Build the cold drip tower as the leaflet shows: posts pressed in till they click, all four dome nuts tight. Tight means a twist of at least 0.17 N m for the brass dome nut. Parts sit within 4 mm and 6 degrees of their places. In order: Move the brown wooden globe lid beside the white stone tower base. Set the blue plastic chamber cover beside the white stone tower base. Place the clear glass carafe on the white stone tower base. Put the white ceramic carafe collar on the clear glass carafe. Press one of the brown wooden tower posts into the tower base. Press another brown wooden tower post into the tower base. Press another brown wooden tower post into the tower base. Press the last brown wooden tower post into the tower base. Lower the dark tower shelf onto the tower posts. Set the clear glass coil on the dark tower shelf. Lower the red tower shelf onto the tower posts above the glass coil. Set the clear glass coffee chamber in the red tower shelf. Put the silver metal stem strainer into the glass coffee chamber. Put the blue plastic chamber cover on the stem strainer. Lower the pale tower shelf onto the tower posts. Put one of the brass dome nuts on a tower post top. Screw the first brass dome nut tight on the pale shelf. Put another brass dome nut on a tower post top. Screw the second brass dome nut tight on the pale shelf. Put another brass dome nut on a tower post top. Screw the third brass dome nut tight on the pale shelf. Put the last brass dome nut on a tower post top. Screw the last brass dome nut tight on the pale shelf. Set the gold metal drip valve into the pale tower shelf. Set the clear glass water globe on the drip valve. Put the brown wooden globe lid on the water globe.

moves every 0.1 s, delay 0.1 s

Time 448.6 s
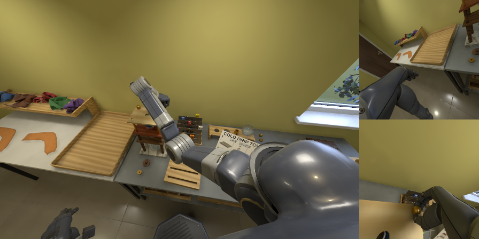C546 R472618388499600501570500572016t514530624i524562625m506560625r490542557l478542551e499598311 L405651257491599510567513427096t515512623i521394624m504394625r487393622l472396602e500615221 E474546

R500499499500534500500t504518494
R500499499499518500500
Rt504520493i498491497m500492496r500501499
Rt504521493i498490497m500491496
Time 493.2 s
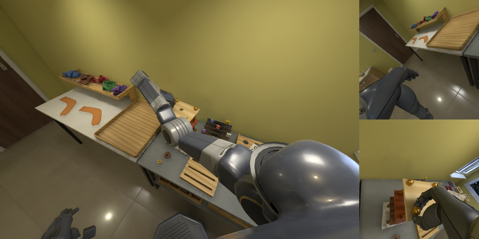C546 R481617390500600500594500533016t515529624i524561625m507560625r490543556l478542551e498587318 L406651256491599510567513427096t515512623i521394624m504394625r487393622l472396602e501614221 E474546

R500501498500480500500t500499500i500501500m500501500
R500501499500465501500t499498500i500502500m500503500
R500500499500457501500t499496500i500503500m500504500
R500499499500452500500t500495500i500505500m500507500r500499501l500500501
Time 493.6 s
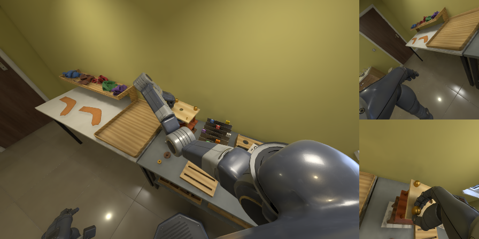C546 R481618390499600500570501571022t515527625i524564626m507563626r490543556l478542551e504601313 L406651256491599510567513427096t515512623i521394624m504394625r487393622l472396602e500614220 E474546

R500499499500450500500i500506500m500508500r500498503l501498503
R500499499500450500500t500498500r500497504l501497504
R501499499500451500500m500502500r500498506l500499504
R501499500500451500500r500499504l500499503
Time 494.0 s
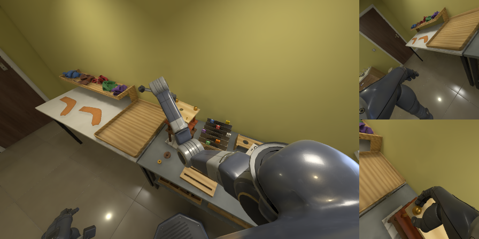C546 R481618390500600499501501600033t515523625i524570626m507571626r490540560l479540555e514612310 L406651257491599510567513427096t515512623i521394624m504394625r487393622l472396602e500614221 E474546

R500499500500450500500t500501500
R500499500500450501500r500500502l500500502
R501499500500450501500r500500502l500500502
R501499499500450501500r500500502
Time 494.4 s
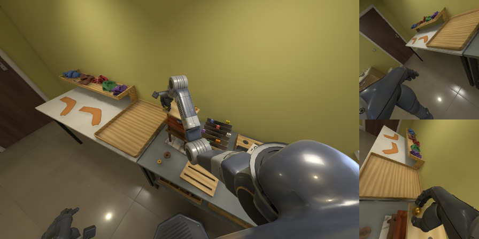C546 R481617390501600500431501573032t515524625i524570626m507570626r490540564l478539558e521611315 L405651257491599510567513427096t515512623i521394624m504394625r487393622l472396602e500614221 E474546

R500499499500450501500r500500502l501500502
R500499499499450500500
R500499499499453500500
R500499499500457501500
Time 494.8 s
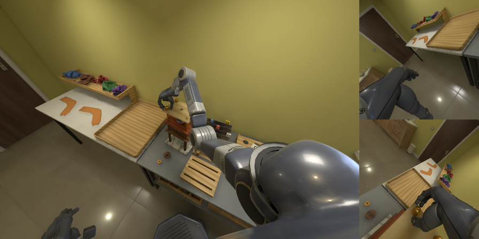C546 R481618390501600500400501507032t515524625i524570626m507570626r490540566l479539560e525598326 L405651256491599510567513427096t515512623i521394624m504394625r487393622l472396602e500614220 E474546

R500499498500463501500
R501498497500479501500
R501498497500493500500
R500499498
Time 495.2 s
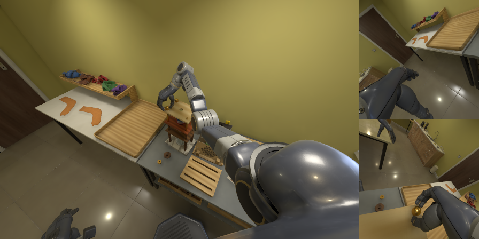C546 R481617390500600500404500471032t515524625i524570626m507570626r490540566l479539560e525587331 L406651256491599510567513427096t515512623i521394624m504394625r487393622l472396602e501614220 E474546

hold
hold
R500500499500502500500t500506500i499493500m499494500
R500500499500503500500
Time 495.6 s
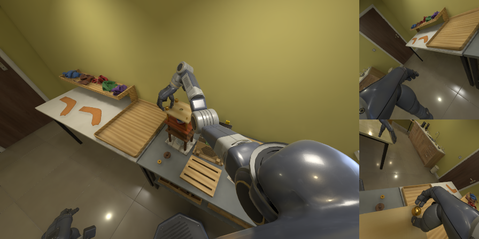C546 R481617390500600500404500472029t515525625i524569626m507569626r490540566l479539560e525587331 L406651256491599510567513427096t515512623i521394624m504394625r487393622l472396602e500614220 E474546

R500499499501505500500t500505500i500493500m500494500
R500499498501509500500t500501499i500498499m500499499
R500499498500522500500t501509497i499495498m500496498r500500499l500500499
R500499498500535500500t502521493i498490496m500492496r500500497l500500497
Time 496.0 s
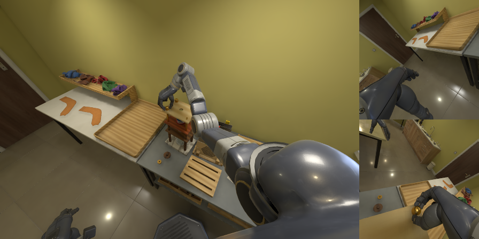C546 R481617390500600500400500491020t515529624i524563625m506564625r490540566l479539559e525594328 L405651256491599510567513427096t515512623i521394624m504394625r487393622l472396602e500614220 E474546

R499500498500543500500t503530489i498485495m499487495
R499499499500547500500i498485495m499488495r500500497l501500497
R499499499500549500500t504528489i498485495m499488495r500500497l501501498
R499499499500550500500t505527489m500489495l501501498
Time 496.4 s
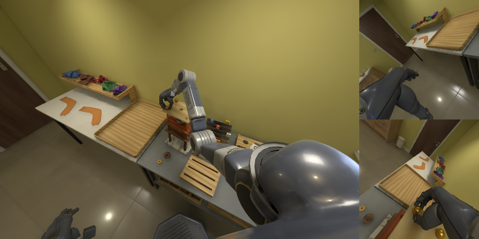C546 R481618390500600500418500557015t514532624i525561625m505561624r490540562l479540556e523609317 L405651257491599510567513427096t515512623i521394624m504394625r487393622l472396602e500614221 E474546

R499499499500549500500t505525490i497486495m501490495r500500497l500500498
R499499499500549499500t505523491i497487495m501491496l500500498
R499499499500549499500t505520493i497488496m500492497r500501497l500500498
R499499499500549499500t505518494i497490497m500493497l500501498
